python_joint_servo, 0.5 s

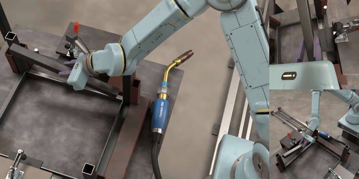R joints 54 54 53 115 30 -35 129, 664 -135 160, 83 0 -56, 0 -100 0, 24. Torso joints 438. Camera 306 408 1127, 14 -48 -87, -95 -30 2
arm.servo_j([0.939, 0.946, 0.920, 1.999, 0.526, -0.613, 2.248])
arm.gripper.move(0.024)
torso.move(0.438)

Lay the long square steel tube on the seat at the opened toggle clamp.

arm.servo_j([0.965, 0.947, 0.901, 1.960, 0.499, -0.538, 2.207])
arm.gripper.move(0.000)
